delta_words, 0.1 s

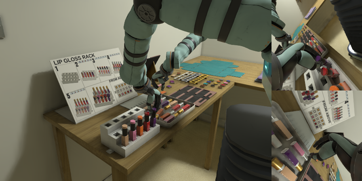R 121 373 972, 22 94 26, -77 0 64, 21, tips 13 22 105, 18 56 106, 4 57 105. L 67 362 700, 0 100 0, -69 0 -73, 10, tips 12 -27 104, 18 -51 105, 4 -46 104. Base. Camera 466, 0 37 93, 100 0 0

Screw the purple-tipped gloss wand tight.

R right 0 open 1t500499500i500500500m500500500 L left 1 near 1 cw 22 close 10t501489497i499510497m500501499
